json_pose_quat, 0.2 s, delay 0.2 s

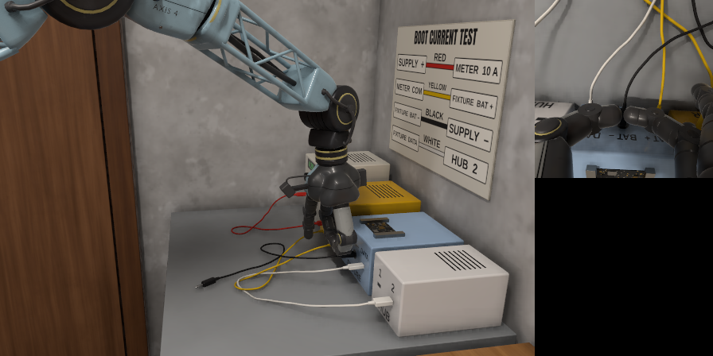R 946 16 869, 9 -3 -100, 34 94 1, 1, tips 0 -15 159, 30 95 176, 0 10 161, -30 95 176. Camera 390 -631 1261, 50 82 -28, 85 -52 0
{"arm": {"position": [0.946, 0.016, 0.869], "rotation": [0.049, 0.174, 0.984, -0.005], "gripper": 0.001, "thumb": [0.000, -0.015, 0.159], "index": [0.030, 0.095, 0.176], "middle": [0.000, 0.010, 0.161], "ring": [-0.030, 0.095, 0.176]}}

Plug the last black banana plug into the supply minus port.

{"arm": {"position": [0.930, 0.023, 0.920], "rotation": [0.047, 0.172, 0.984, -0.005], "gripper": 0.017, "thumb": [0.000, -0.022, 0.158], "index": [0.030, 0.115, 0.165], "middle": [0.000, 0.018, 0.160], "ring": [-0.030, 0.117, 0.164]}}
